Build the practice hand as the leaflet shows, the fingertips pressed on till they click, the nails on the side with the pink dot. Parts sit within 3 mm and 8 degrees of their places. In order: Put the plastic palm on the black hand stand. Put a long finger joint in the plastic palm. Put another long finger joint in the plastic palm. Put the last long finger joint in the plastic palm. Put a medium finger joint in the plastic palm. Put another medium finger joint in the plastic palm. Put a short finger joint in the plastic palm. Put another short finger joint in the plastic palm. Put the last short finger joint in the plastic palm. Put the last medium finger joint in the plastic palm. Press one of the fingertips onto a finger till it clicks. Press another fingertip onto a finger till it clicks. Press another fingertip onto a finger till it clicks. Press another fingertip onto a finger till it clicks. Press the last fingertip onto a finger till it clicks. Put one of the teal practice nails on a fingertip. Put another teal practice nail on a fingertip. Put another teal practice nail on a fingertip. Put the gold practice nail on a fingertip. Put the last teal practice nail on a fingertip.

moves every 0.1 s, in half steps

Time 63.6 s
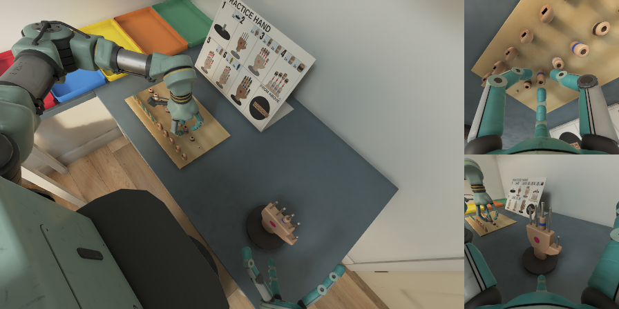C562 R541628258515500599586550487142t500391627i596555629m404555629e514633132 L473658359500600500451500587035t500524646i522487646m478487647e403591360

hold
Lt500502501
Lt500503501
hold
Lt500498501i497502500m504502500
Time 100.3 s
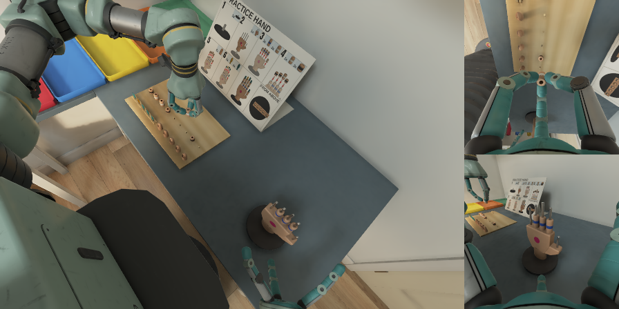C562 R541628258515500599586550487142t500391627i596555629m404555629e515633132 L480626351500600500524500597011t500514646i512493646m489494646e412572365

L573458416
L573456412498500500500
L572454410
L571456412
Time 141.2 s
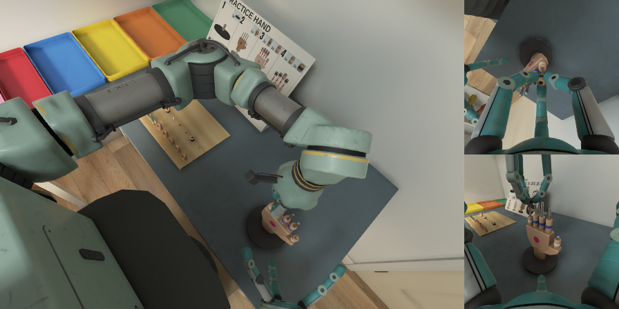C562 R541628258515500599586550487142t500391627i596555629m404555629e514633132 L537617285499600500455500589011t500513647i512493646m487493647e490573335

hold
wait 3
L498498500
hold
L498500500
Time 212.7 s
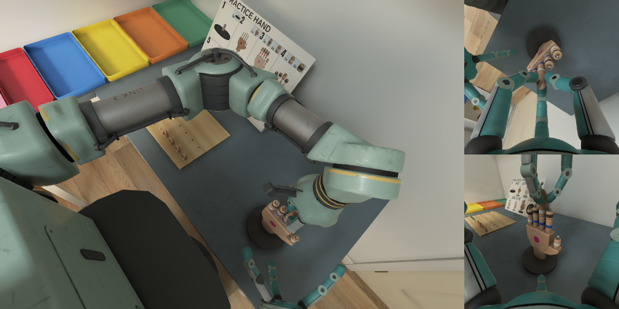C562 R541628258515500599586550487142t500391627i596555629m404555629e514634132 L545615278500600499461501592010t500513646i513493646m489494646e496571327

L496494500t501485492i483513489
Lt501485492
Lt501485492
Lt501485492
Lt501485492
Lt501485492
Lt501485492
Lt501485492
Lt501485492
Lt501485492
L496498500t501485492
L496500500t501485492
L496502500t501485492
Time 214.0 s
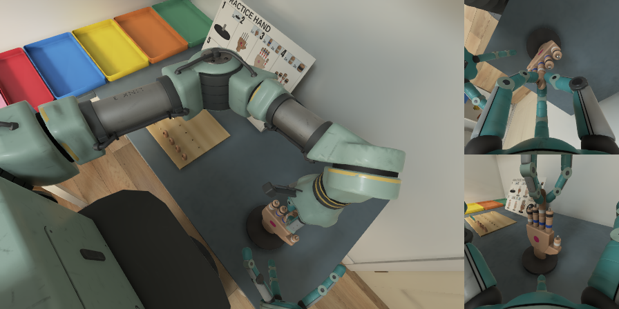C562 R541628258515500599586550487142t500391627i596555629m404555629e514634132 L545615278500600499461501592011t500513646i513493646m489494646e496571327

Lt501485492
L496500500t501485492
Lt501485492
Lt501485492
Lt501485492
Lt501485492
Lt501486493i484511490m513508492
Lt501494497i493505496m506504497
Lt500501500i501500500m499500500
Lt500502500i502499500m499499500
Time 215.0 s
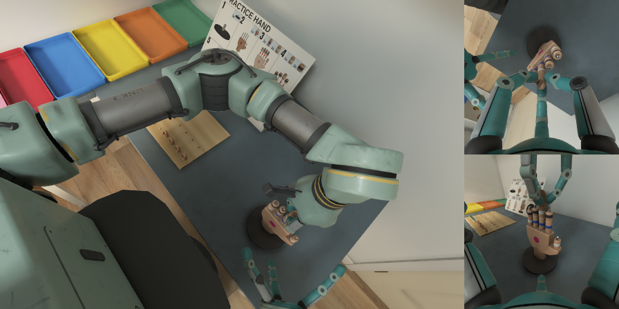C562 R541628258515500599586550487142t500391627i596555629m404555629e514634132 L545616278500600499461501592013t500515646i514492646m488494646e496571327

Lt500503500i502499500m498499500
Lt500503500i503499500m497498500
Li502499500
hold
Lt500501500m498499500
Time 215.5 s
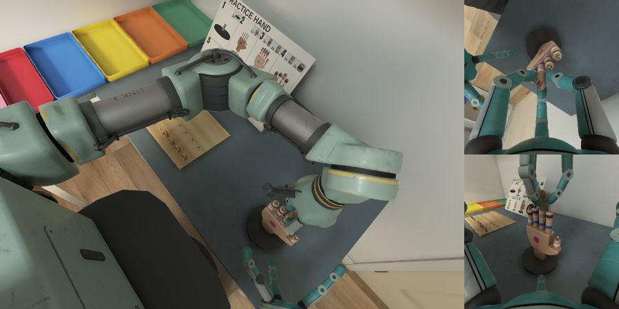C562 R541628258515500599586550487142t500391627i596555629m404555629e514634132 L545616278500600499461501592020t500518646i517491646m485492646e496571327

Lt500501500m498499500
Lt500502500m498499500
hold
Lm499499500
hold
Lt500502500i502499500m498499500
L498492500
L498486500
L498476500
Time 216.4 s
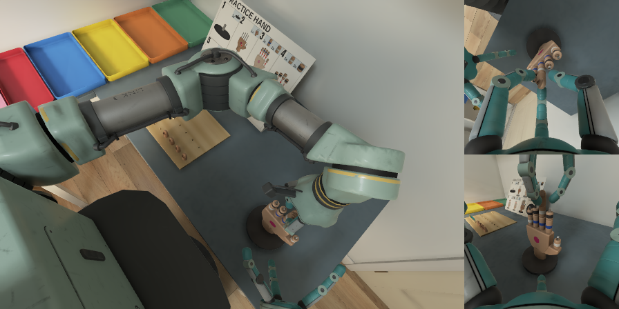C562 R541628258515500599586550487142t500391627i596555629m404555629e514634132 L545615278500600499461501592026t500522646i518490646m482490646e496570327

L498466500
L498450500
L496438502500498500500
L481442521
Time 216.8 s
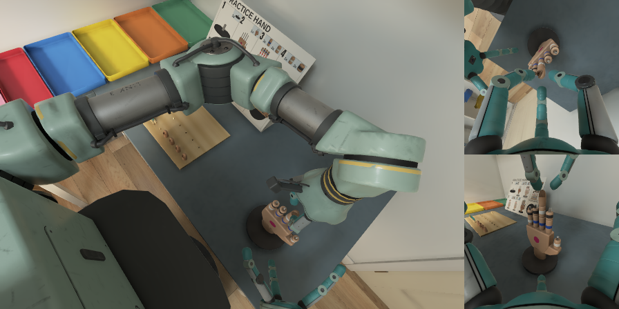C562 R541628258515500599586550487142t500391627i596555629m404555629e514634132 L545607278500600499461501592027t500522646i519490646m481490646e497564327

L461460546500496500500
L440480568500494500500
L425492580500492500500
L417504579500492500500
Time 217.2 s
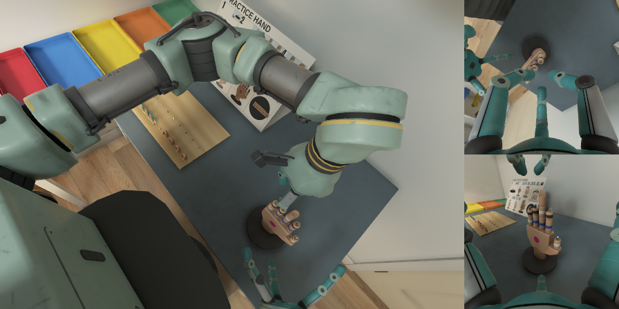C562 R541628258515500599586550487142t500391627i596555629m404555629e514634132 L536602289500600499457501590027t500522646i519490646m481490646e488561337

L415514575500492500500
L413522573502494502500e420530567
L413524573502494502500
L411528573500492502500
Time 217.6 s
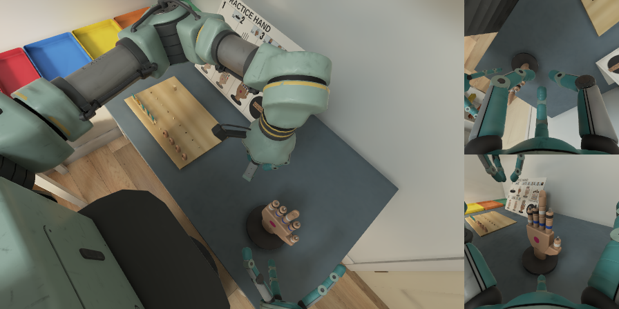C562 R541628258515500599586550487142t500391627i596555629m404555629e514634132 L520606303500600500453500588027t500522646i519490646m481490646e472566350

L407534573500492500500
L407540573500492500500
L414542571500492500500
L414540569500492502500
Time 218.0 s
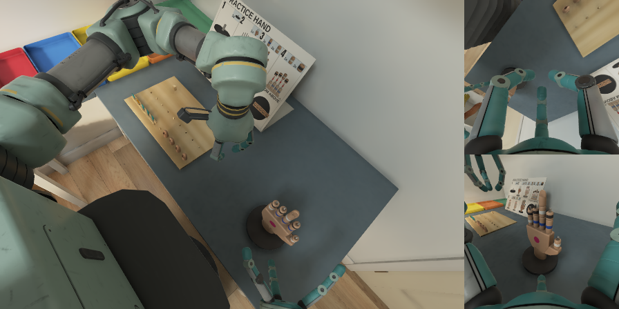C562 R541628258515500599586550487142t500391627i596555629m404555629e514634132 L503613316501600499449501586027t500522646i519490646m481490646e452573360

L412538569500492502500
L410540567502494500500
L410544565502492500500
L412544565502492500500
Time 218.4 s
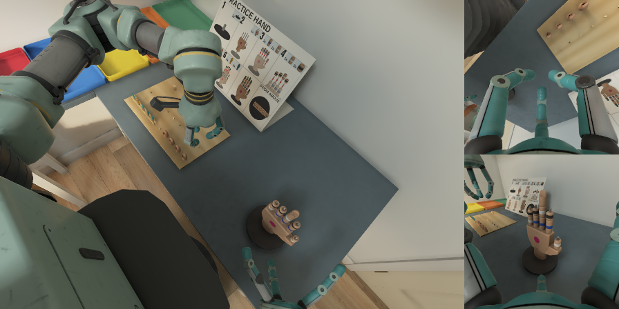C562 R541628258515500599586550487142t500391627i596555629m404555629e515634132 L487621329501600500445500583027t500522646i519490646m481490646e428577365

L414542565500492500500
L416540565500494500500
L416542565500494500500
L420546563502492502500
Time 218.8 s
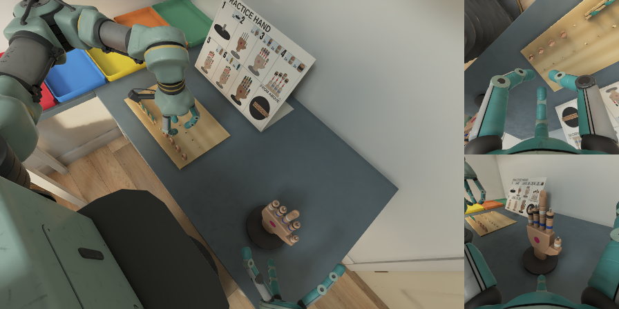C562 R541628258515500599586550487142t500391627i596555629m404555629e515634132 L471630342501600500441501581027t500522646i519490646m481490646e404579363

L426550558502492502500
L439556544
L452562533500496500500
L467564522
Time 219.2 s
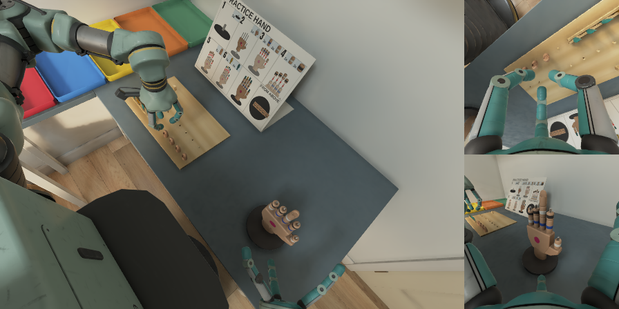C562 R541628258515500599586550487142t500391627i596555629m404555629e515634132 L459641351500600500438500578027t500522646i519490646m481490646e389580359

L479560513
L488550505
L494540500
L498528498
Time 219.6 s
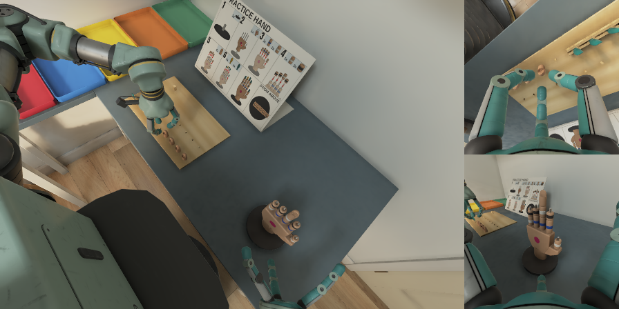C562 R541628258515500599586550487142t500391627i596555629m404555629e515634132 L456651353500600499437500578027t500522646i519490646m481490646e386583357

L502518496
L500508496
L500502496
hold
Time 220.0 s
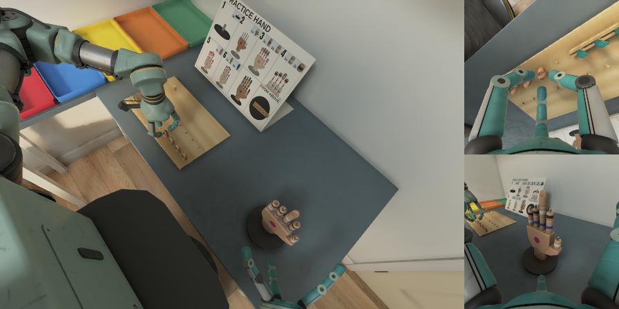C562 R541628258515500599586550487142t500391627i596555629m404555629e515634132 L456654353500600500437500578027t500522646i519490646m481490646e387584357

hold
hold
hold
L502496496
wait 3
L500500498
